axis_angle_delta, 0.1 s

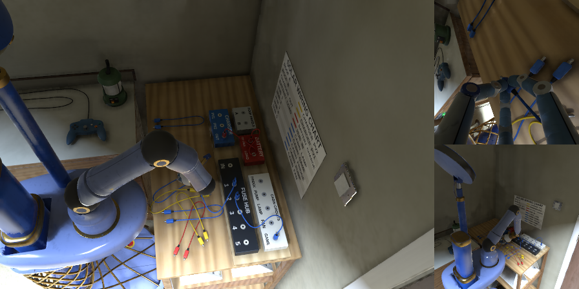R 381 195 846, -23 69 -69, 23 -65 -72, 6, tips 0 -7 143, 13 4 146, -12 4 146. Base. Camera 350 -536 2098, 12 55 -83, 99 -15 4

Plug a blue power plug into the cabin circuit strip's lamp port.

position: 0.0 0.0 0.0; rotation: 0.78 0.12 0.62 0.1; gripper: 0.4; thumb: 0.0 1.2 -0.7; index: -2.5 -1.1 -1.7; middle: 2.5 -1.2 -1.8
base: 0.0 0.0 0.0
